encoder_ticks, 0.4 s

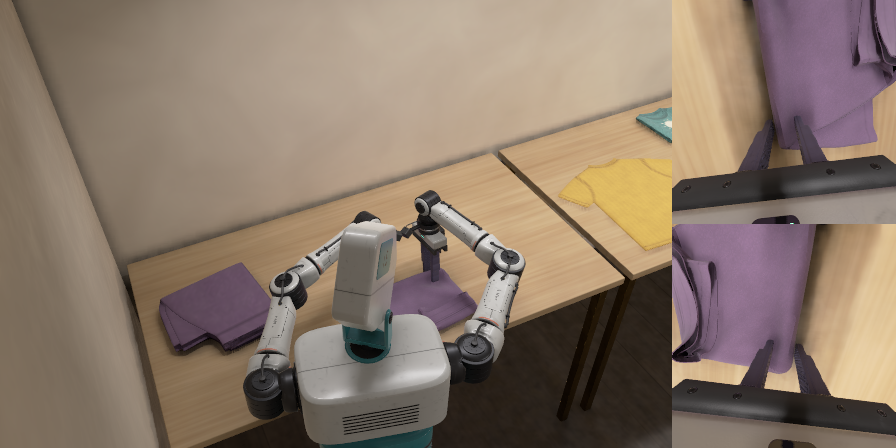R joints 90 38 -83 70 90 -105 -73, 533 -283 817, -14 -4 -99, 95 26 -14, 37. L joints 89 -12 -79 48 90 -100 -14, 483 -97 817, -14 -4 -99, -95 -26 14, 36. Torso joints 208. Base. Camera -828 147 2278, 75 -8 -66, -16 -99 -6
3075,2478,1106,2845,3075,854,1222,37,3064,1912,1154,2590,3071,910,1886,36,208,0,0,2048

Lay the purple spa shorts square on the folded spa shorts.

3070,2474,1103,2838,3077,848,1219,26,3058,1904,1157,2569,3077,904,1873,26,208,0,0,2048
